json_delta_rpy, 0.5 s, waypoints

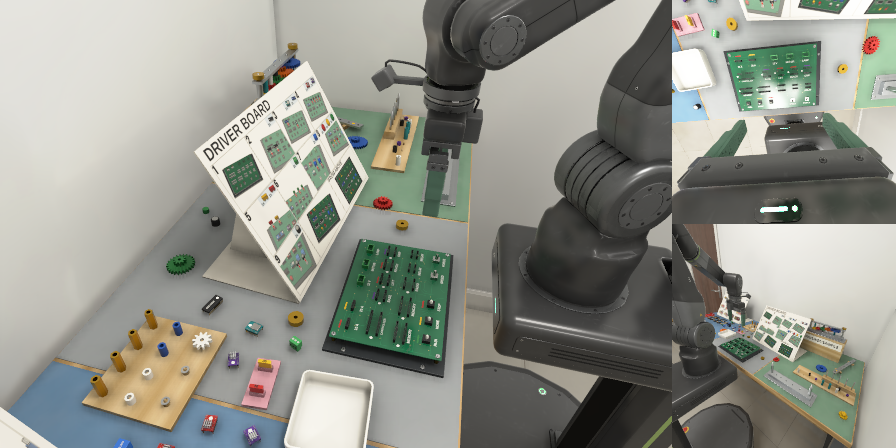R 302 47 1025, -1 1 -100, 0 -100 -1, 110. Camera 305 602 1372, 20 -76 -62, -97 -26 1

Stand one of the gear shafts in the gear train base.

{"arm": {"position": {"x": 47.4, "y": -143.6, "z": -19.4}, "rotation": {"roll": -0.8, "pitch": -0.4, "yaw": 0.0}, "grip": 0.64}}
